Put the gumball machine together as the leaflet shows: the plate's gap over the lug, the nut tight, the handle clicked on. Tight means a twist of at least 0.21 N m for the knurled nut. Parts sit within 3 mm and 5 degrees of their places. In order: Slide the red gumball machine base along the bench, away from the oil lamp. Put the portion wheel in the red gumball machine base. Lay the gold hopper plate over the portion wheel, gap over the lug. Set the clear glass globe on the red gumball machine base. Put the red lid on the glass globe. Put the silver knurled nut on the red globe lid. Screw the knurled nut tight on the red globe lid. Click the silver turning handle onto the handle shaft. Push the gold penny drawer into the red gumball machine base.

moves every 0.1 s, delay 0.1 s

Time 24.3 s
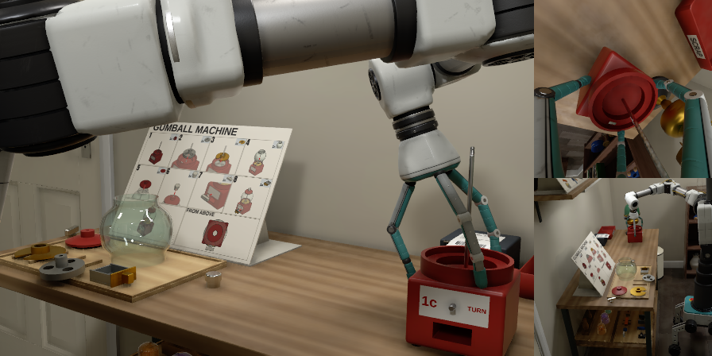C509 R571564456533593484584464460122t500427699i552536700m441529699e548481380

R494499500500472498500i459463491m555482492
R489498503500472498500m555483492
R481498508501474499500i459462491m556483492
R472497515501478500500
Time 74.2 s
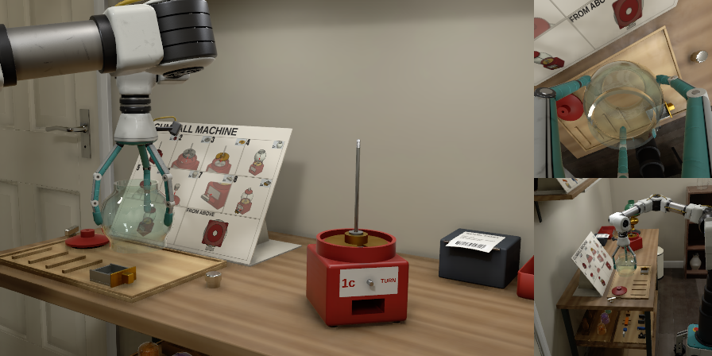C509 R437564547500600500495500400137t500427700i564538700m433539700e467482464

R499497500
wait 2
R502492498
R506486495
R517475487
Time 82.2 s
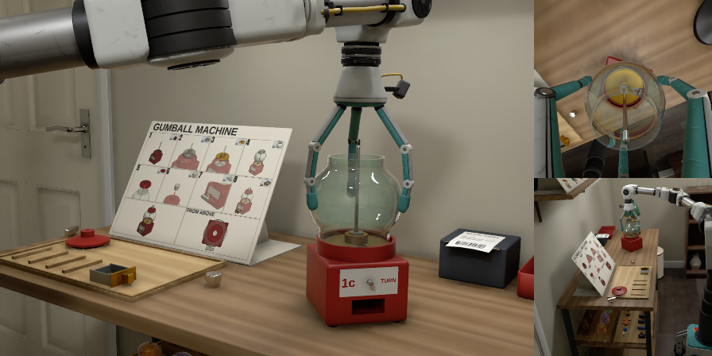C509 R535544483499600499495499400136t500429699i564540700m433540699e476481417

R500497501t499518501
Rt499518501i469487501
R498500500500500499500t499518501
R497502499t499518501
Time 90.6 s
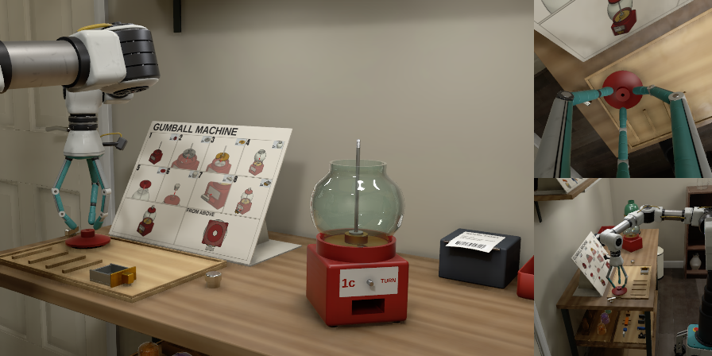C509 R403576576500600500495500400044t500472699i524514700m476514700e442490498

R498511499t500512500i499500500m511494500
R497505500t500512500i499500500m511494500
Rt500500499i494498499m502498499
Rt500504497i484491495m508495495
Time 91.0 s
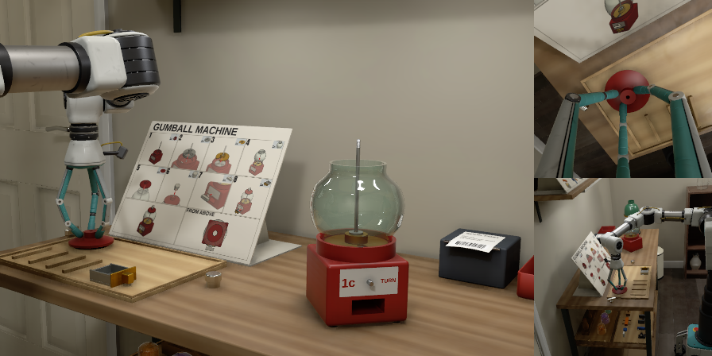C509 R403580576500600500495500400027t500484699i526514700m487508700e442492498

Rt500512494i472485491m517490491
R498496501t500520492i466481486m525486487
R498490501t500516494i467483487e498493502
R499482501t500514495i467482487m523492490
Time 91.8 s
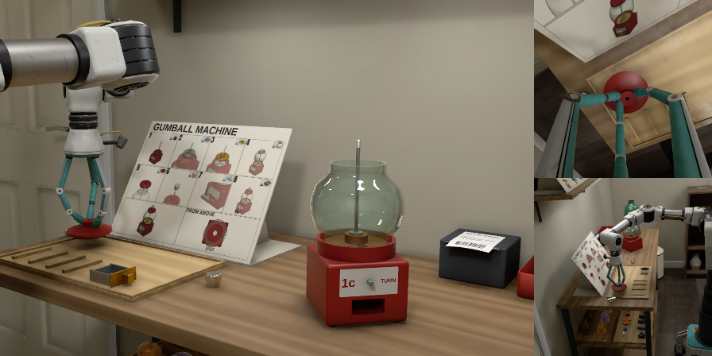C509 R403573577500600500495500400018t500489695i521514699m490498695e442488498

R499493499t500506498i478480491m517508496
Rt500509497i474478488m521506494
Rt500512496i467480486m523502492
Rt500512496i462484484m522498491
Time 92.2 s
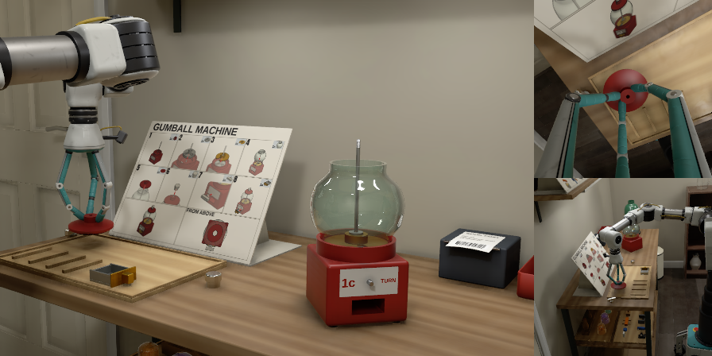C509 R403571577500600500495500400018t500490695i527506700m492504696e442487498

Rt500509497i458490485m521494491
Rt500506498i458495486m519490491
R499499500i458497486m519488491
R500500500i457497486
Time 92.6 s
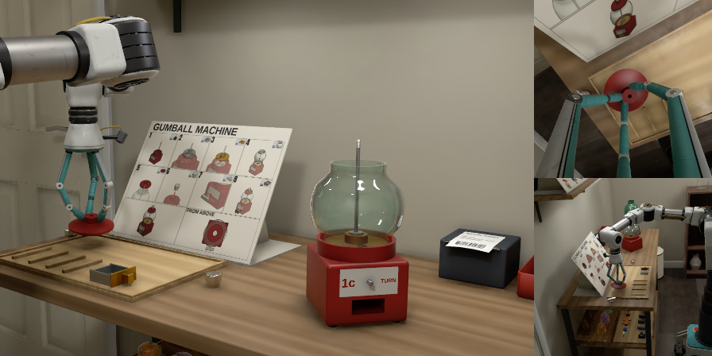C509 R403571577500600500495500400016t500493695i527506699m493506696e442487498

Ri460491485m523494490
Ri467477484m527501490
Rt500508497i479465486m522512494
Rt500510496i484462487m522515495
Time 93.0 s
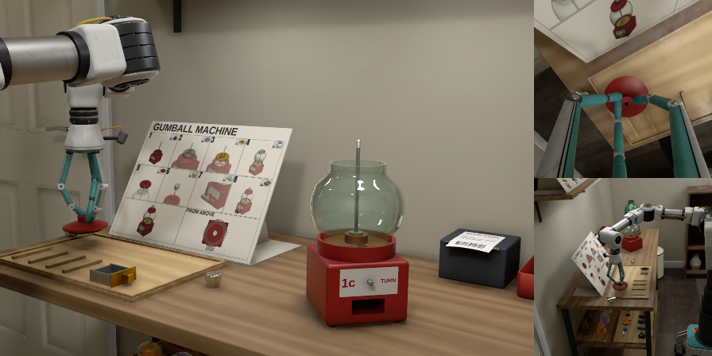C509 R403572577500600500495500400016t500492695i509522697m493492694e442487498

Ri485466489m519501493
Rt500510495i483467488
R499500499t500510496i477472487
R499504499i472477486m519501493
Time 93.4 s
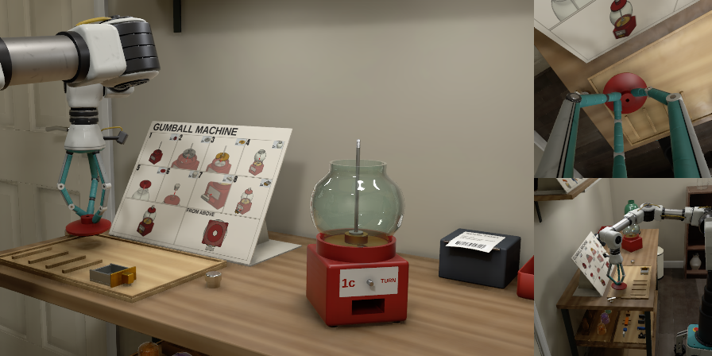C509 R403572577500600500495500400016t500490695i520512699m493492694e442487498

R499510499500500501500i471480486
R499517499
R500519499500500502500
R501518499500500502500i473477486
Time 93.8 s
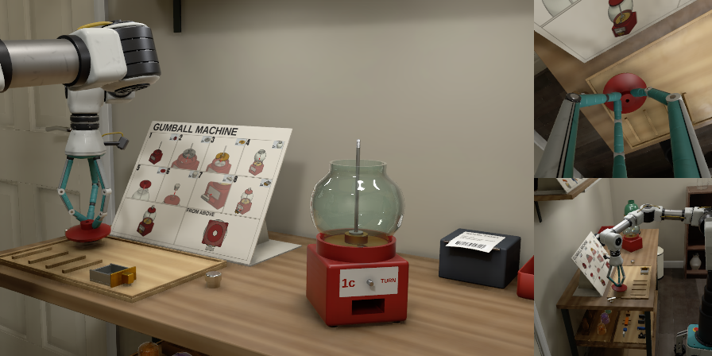C509 R403576576499600500495500400016t500490695i519512699m493492693e443489497

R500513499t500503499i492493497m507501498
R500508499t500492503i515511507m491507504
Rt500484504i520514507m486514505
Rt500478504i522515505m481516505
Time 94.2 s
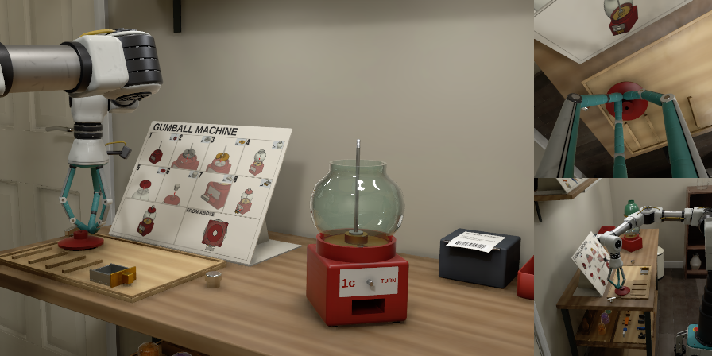C509 R404580576497600500495500400010t500490696i512506697m490496695e443492497

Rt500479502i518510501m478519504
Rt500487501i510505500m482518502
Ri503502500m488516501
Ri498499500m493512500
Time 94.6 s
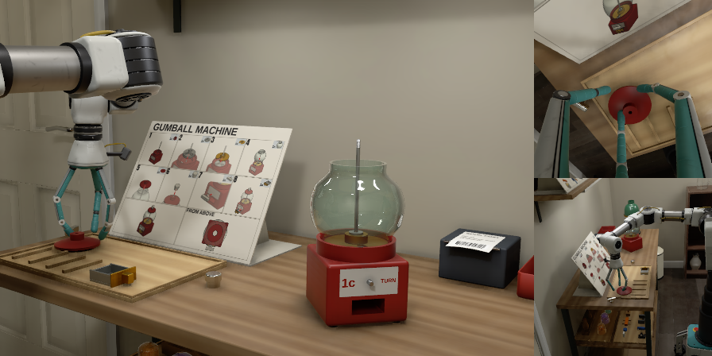C509 R404580576497600500495500400060t500466699i533519700m466516699e443492497

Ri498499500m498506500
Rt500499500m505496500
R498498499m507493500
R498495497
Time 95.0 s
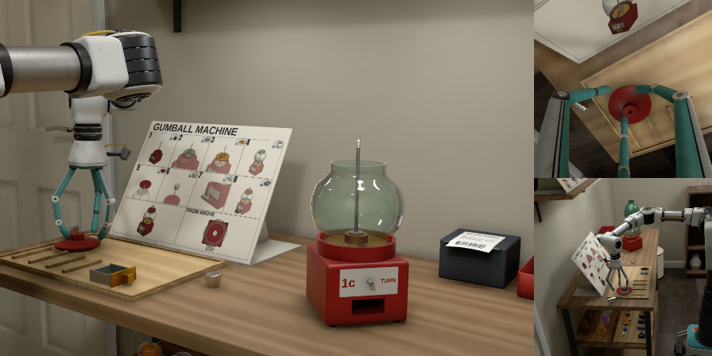C509 R404580576497600500495500400061t500465699i531518700m465521700e444492497

R497493494500500499500m505496500
R496491493500500497500m504497500
R495492494
R496495496499500497500
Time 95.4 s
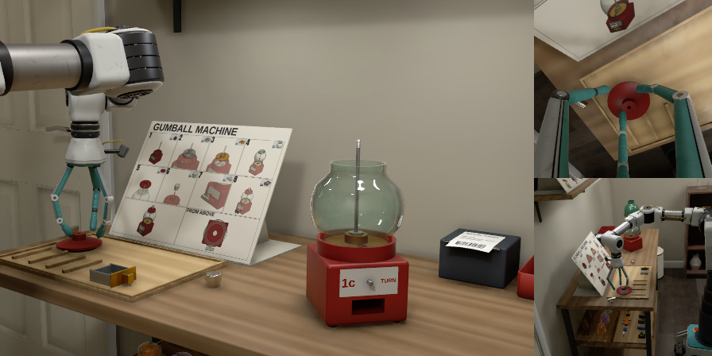C509 R403578574499600500495500400057t500465699i531518700m470517700e444490496

Rm501500500
Rm499501500
hold
hold
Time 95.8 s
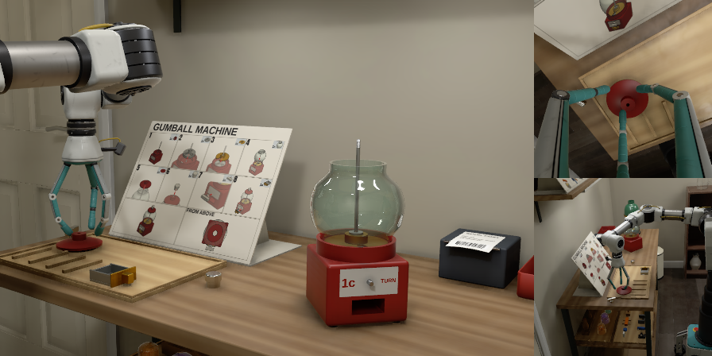C509 R403578574501600499495499400057t500465699i531518700m470517700e443490497

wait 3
R496500495
R493502490t500502500i497498500m503499500
R492504487t500503500i496497499m504498499
R492506488t500511498i486492497m514492497
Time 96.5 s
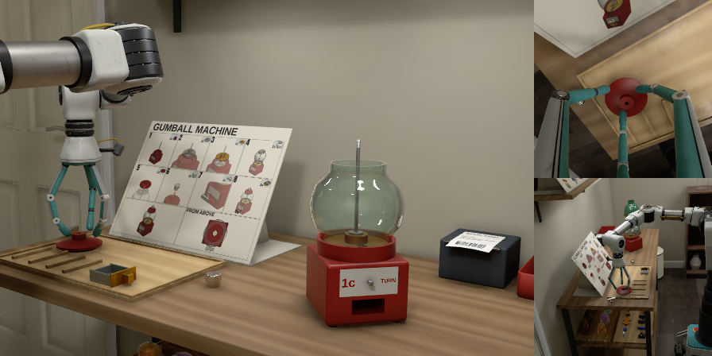C509 R402578572501600499495499400055t500466699i529517700m471517700e444490497

Rt500501500i499499500m501499500
R496503496500500500500t500499501
Rm493504502
hold
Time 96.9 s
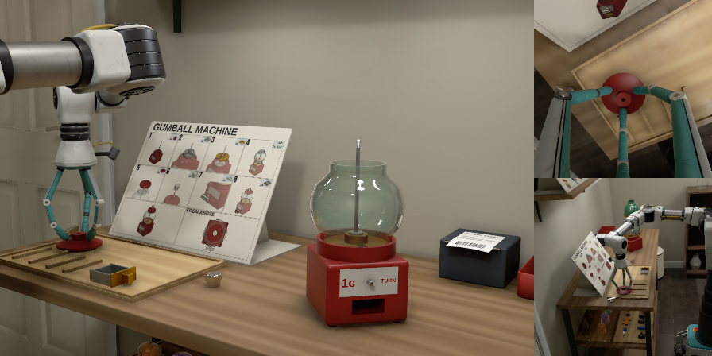C509 R400580570501600500495500400048t500468699i526515699m474515699e445490496

R499499499
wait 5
Rt500506500i495498500m506497500
Rt500512500i490495500m510494500
Rt500513500i490494500m511494500
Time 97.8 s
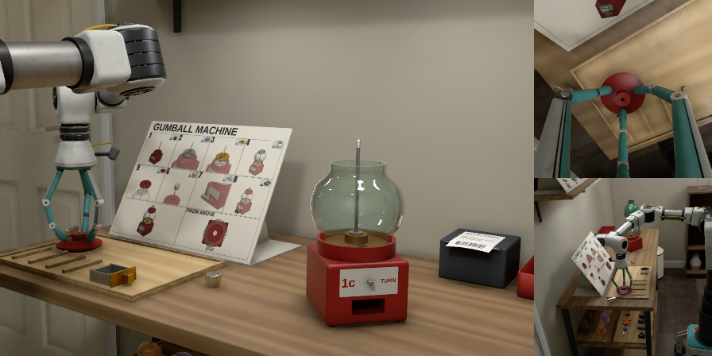C509 R400580570500600500495500400044t500471700i525514699m475514700e445490495

Rt500513500i490494500m511494500
Rt500503499i497498499m504498499
R498498500t500511496i487493495m514492494
R498495500t500520492i476486489m525485488
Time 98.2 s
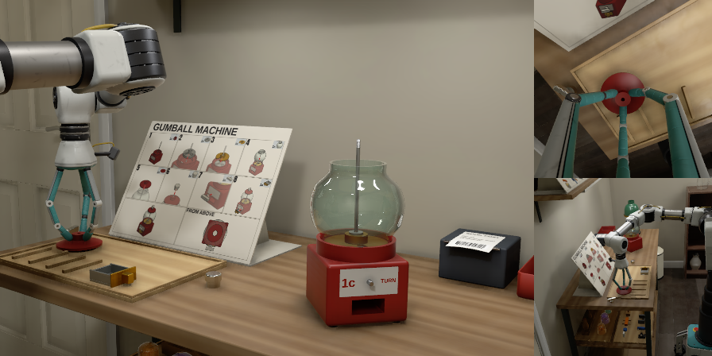C509 R400580570500600500495500400025t500482700i517510700m483510701e445490495

R498490500t500525490i470483486m531481485
R498481501t500523491
R498476501
R498475500
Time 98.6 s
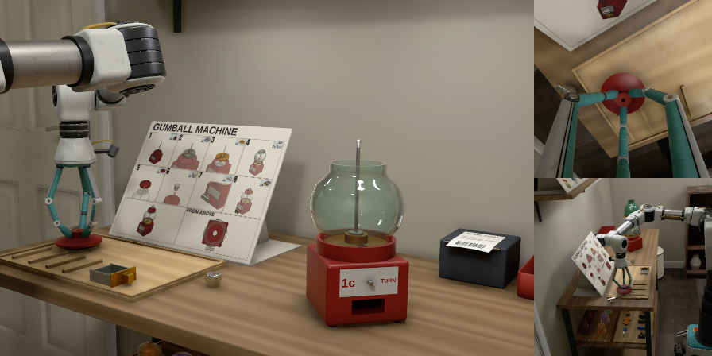C509 R400578570501600499495499400022t500484698i515509698m484510699e445489495

R498480499i471485487
hold
hold
R499497500
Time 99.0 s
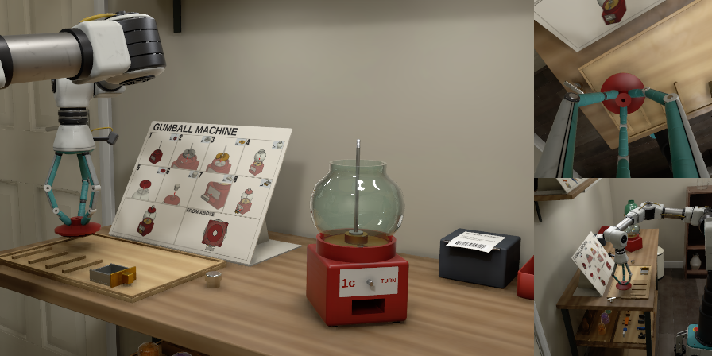C509 R400571570501600500495500400022t500484698i515509698m484510699e445486495

hold
hold
R503493497
R509487493
R522478484
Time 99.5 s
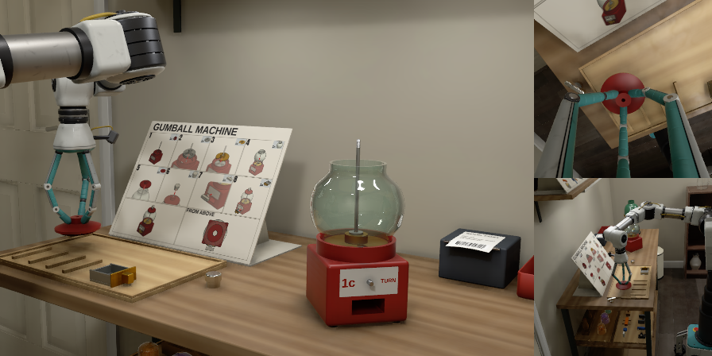C509 R400571570501600499495499400022t500484698i515509698m484510699e445485495

R534471475
R546467467
R552466463t500521492i470486487m530479485
R555467463
